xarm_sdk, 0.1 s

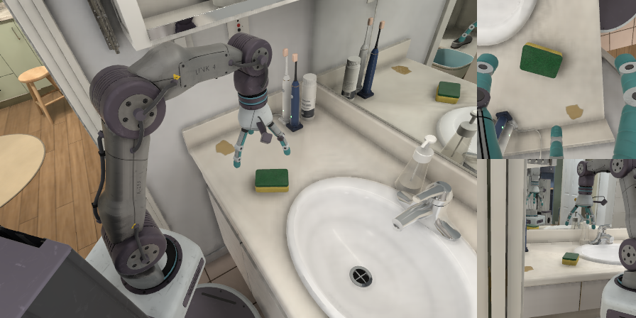R 331 -195 1005, 0 0 -100, 0 100 0, 119, tips 0 -69 123, 59 34 123, -59 34 123. Camera -135 -347 1446, 66 29 -69, 29 -95 -12
arm.set_servo_cartesian([330.6, -194.9, 1004.5, -180.0, 0.0, -180.0])
arm.set_gripper_position(850)
arm.move_thumb(0.0, -68.5, 123.2)
arm.move_index(59.2, 34.2, 123.3)
arm.move_middle(-59.2, 34.2, 123.3)

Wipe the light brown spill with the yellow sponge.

arm.set_servo_cartesian([335.0, -197.3, 996.5, -179.9, 0.0, -179.0])
